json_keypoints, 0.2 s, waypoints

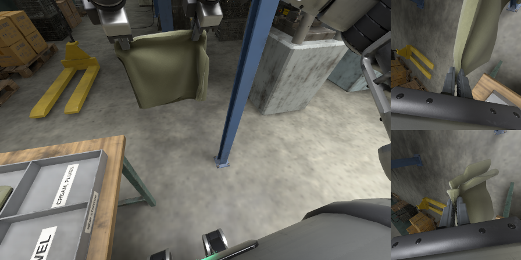R 589 -168 329, 60 4 -80, -79 -5 -61, 7. L 576 28 331, 60 4 -80, -80 -5 -60, 6. Base. Head -17 49. Camera 116 -23 467, 63 -20 -75, -30 -96 0
{"right": {"points": [516.9, -172.5, 424.9, 600.0, -167.1, 337.5, 578.7, -168.4, 321.3]}, "left": {"points": [503.7, 23.0, 426.4, 565.3, 27.7, 322.7, 586.3, 28.9, 338.6]}, "base": [0.0, 0.0, 0.000], "head": [-0.301, 0.851]}

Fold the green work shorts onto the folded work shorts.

{"right": {"points": [515.7, -174.2, 426.1, 598.6, -168.0, 338.5, 577.2, -169.4, 322.3]}, "left": {"points": [502.8, 22.5, 427.2, 564.3, 27.3, 323.4, 585.6, 28.7, 339.5]}, "base": [26.5, 0.1, 0.000]}
